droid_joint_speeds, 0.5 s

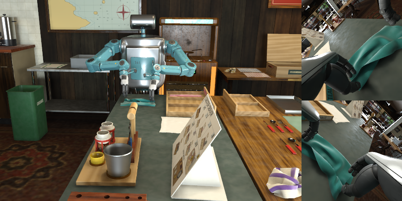R joints 68 32 -75 111 34 -84 72, 498 -91 62, -4 3 -100, 100 5 -4, 37, tips 15 21 124, 21 72 125, 4 73 125. L joints 62 32 -73 108 31 -82 68, 501 97 32, -6 -2 -100, -100 6 5, 23, tips 15 -28 124, 21 -66 125, 4 -66 125. Torso joints 322. Base. Camera 2459 190 601, -96 -5 -28, -5 100 1

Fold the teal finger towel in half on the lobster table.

[0.00, 0.00, 0.00, 0.00, 0.00, 0.00, 0.00, 0.62, 0.000, 0.000, 0.000, 0.000, 0.000, 0.000, 0.000, 0.000, 0.000, -0.02, 0.00, -0.01, -0.03, -0.03, 0.03, 0.00, 0.82, 0.000, -0.010, 0.000, 0.000, 0.008, -0.001, 0.000, 0.010, 0.001, 0.000, 0.000, 0.000, 0.000]
